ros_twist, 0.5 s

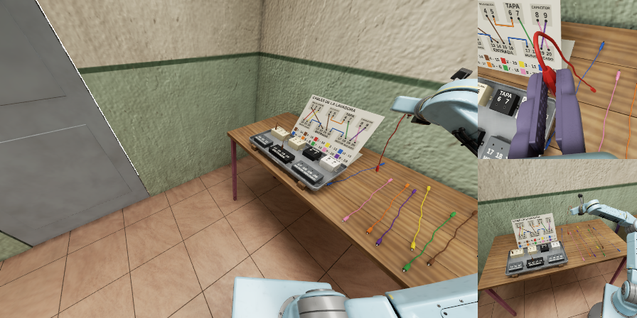R 553 -351 408, 80 -44 -41, -48 -88 0, 9. Base. Camera 25 190 621, 76 5 -65, 6 -100 0

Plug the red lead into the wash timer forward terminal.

twist: {linear: {x: -0.009, y: 0.027, z: 0.081}, angular: {x: -0.12, y: -0.23, z: 0.18}}
gripper: {position: 0.000}
cmd_vel: {linear: {x: 0.000, y: 0.000}, angular: {z: 0.000}}
